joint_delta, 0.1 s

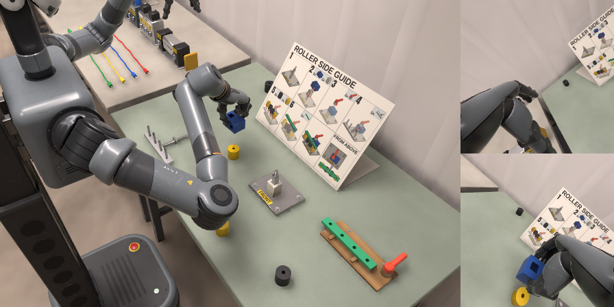R joints 42 52 -46 131 36 -91 66, 523 -89 135, 0 1 -100, 100 10 0, 39, tips 17 20 123, 26 75 124, 6 75 124, -14 43 57. L joints 47 52 -3 121 56 -115 40, 543 270 338, 0 0 -100, -100 0 0, 96, tips 17 13 122, 29 -106 123, 6 -107 125, -18 -107 121. Torso joints 607. Base. Camera 19 -886 892, 38 61 -70, 85 -53 0

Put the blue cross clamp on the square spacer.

R441578581528548531461485t503519496i499490498m500491497r500500500 B500500500
